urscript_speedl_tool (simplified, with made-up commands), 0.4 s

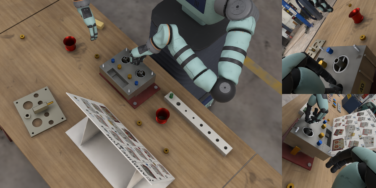R -131 1177 977, 1 100 0, 38 0 -92, 54, tips 13 6 105, 18 73 105, 3 72 105. L 55 1230 869, -7 100 -1, 97 7 22, 1, tips 14 -28 104, 14 -47 105, 6 -37 57. Base. Camera 2143, 5 86 50, 100 -6 0

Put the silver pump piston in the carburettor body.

right: speedl(in_tool([0.000, 0.000, 0.000, 0.00, 0.00, 0.00]), a=5)
right: rq_move(83)
right: set_thumb([0.000, 0.000, 0.000])
right: set_index([0.000, 0.000, 0.000])
right: set_middle([0.000, 0.000, 0.000])
left: speedl(in_tool([0.000, 0.000, 0.000, 0.00, 0.00, 0.00]), a=5)
left: rq_move(175)
left: set_thumb([-0.003, 0.038, -0.001])
left: set_index([-0.002, -0.029, 0.000])
left: set_middle([0.000, -0.001, 0.009])
set_base([0.000, 0.000, 0.000])
